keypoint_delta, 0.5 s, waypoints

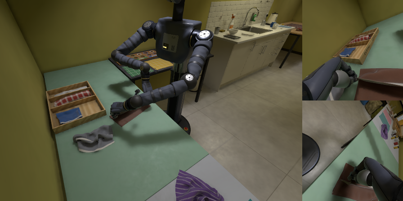R -33 662 900, -34 93 13, 54 31 -78, 0, tips 10 53 122, 20 43 123, 3 56 129, -12 47 122, -28 49 109. L -210 658 710, -23 95 22, 95 26 -15, 0, tips 14 -42 125, 20 -50 125, 5 -47 125, -13 -47 121, -28 -49 109. Base. Camera 732, 1 61 79, 100 -2 0

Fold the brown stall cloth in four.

R471476524518510482518506482t508519490i499489495m502487493l500500500 L472472524516504482516508482t504473487i500516493m500507496r500500500l500500500 B500500500
